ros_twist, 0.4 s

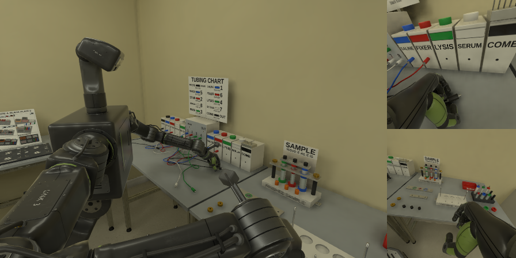R 427 -373 1068, -11 42 -90, 97 26 0, 17, tips 17 24 107, 17 69 107, 6 43 74, -10 40 66, -21 39 60. L 548 406 851, 39 -20 -90, -46 -89 0, 17, tips 17 -24 106, 17 -69 108, 6 -44 74, -10 -40 66, -22 -39 59. Base. Camera 236 -713 1445, 14 95 -28, 99 -15 -1

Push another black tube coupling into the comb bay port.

right_twist: {linear: {x: -0.001, y: 0.000, z: 0.000}, angular: {x: 0.00, y: 0.00, z: 0.00}}
right_gripper: {position: 0.017}
right_thumb: {thumb_x: 0.000, thumb_y: 0.000, thumb_z: 0.000}
right_index: {index_x: 0.000, index_y: 0.000, index_z: 0.000}
right_middle: {middle_x: 0.000, middle_y: 0.000, middle_z: 0.000}
right_ring: {ring_x: 0.000, ring_y: 0.000, ring_z: 0.000}
right_little: {little_x: 0.000, little_y: 0.000, little_z: 0.000}
left_twist: {linear: {x: 0.003, y: -0.003, z: -0.011}, angular: {x: 0.00, y: 0.00, z: 0.00}}
left_gripper: {position: 0.017}
left_thumb: {thumb_x: 0.000, thumb_y: 0.000, thumb_z: 0.000}
left_index: {index_x: 0.000, index_y: 0.000, index_z: 0.000}
left_middle: {middle_x: 0.000, middle_y: 0.000, middle_z: 0.000}
left_ring: {ring_x: 0.000, ring_y: 0.000, ring_z: 0.000}
left_little: {little_x: 0.000, little_y: 0.000, little_z: 0.000}
cmd_vel: {linear: {x: 0.000, y: 0.000}, angular: {z: 0.000}}
